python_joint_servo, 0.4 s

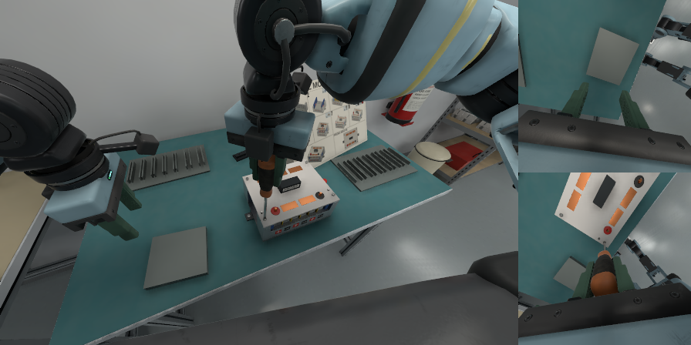R joints 135 24 -84 111 -68 97 -59, 387 -58 248, 0 -1 -100, -52 -85 1, 29. L joints 123 50 -79 128 105 -100 2, 371 195 193, -1 0 -100, -98 -21 1, 52. Torso joints 421. Base. Head -9 47. Camera 184 -12 479, 67 -10 -73, -15 -99 0
right.servo_j([2.349, 0.416, -1.468, 1.940, -1.192, 1.688, -1.033])
right.gripper.move(0.029)
left.servo_j([2.145, 0.867, -1.387, 2.240, 1.830, -1.742, 0.042])
left.gripper.move(0.052)
torso.move(0.421)
base.move(0.000, 0.000, 0.000)
head.move(-0.151, 0.820)

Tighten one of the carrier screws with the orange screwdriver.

right.servo_j([2.451, 0.426, -1.592, 1.950, -1.128, 1.581, -0.139])
right.gripper.move(0.000)
left.servo_j([2.150, 0.867, -1.384, 2.237, 1.835, -1.746, 0.041])
torso.move(0.419)
